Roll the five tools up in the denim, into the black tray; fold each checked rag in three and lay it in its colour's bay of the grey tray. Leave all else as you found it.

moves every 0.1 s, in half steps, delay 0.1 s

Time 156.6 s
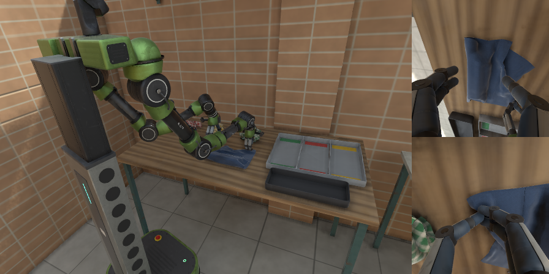C528 R553688555500600501451501413000t500495641i512506644m488506644e479637483 L501664549499598478551520584078t500548646i512453647m488453647e412635534

Ri500509501
hold
Rm500502500
hold
hold
R496482498496500500500t500496500i500504500m500504500 L498500496498500500500t500502500i500498500m500498500
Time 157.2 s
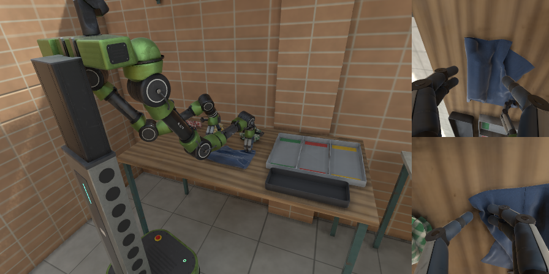C528 R553688555500600501451501413026t500478646i512521646m488521647e479637483 L501664549499598478551520584078t500548646i512453647m488453647e412635534

R494466494492500502500 L500504492494500502500t500504500i500496500m500496500
R490444484486500506500t500489500i500510500m500510500 L502508488490500502500i500496500
R484434474482502510500t500497500i500503500m500503500 L502512486488500504500t500504500i500496500m500496500
R474438456478502512500t500490500i500510500m500510500 L502512484488502504500t500504500i500496500m500496500
R460452442476502514500t500497500i500503500m500503500 L502514482486502504500t500504500i500495500m500496500
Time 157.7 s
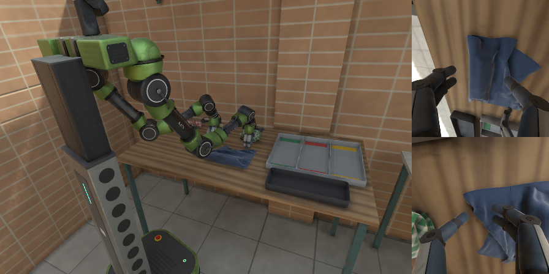C528 R552680552497600494451493413041t500470646i512528647m488528647e480636484 L502666547497596473551525582087t500553646i512449647m488449647e412635534

R454464428476500514500t500489500i500511500m500511500 L504514480486502504500t500504500m500496500
R448472424478500516500t500497500i500503500m500503500 L504514480486502504500t500504500i500495500m500495500
R448476420478500516500t500490500i500510500m500511500 L504516480486502504500t500504500i500496500
R448480420478502516500t500497500i500503500m500504500 L504518480486500504500t500505500i500495500m500495500
R446480420478502516500t500489500i500511500m500511500 L502520480486500504500
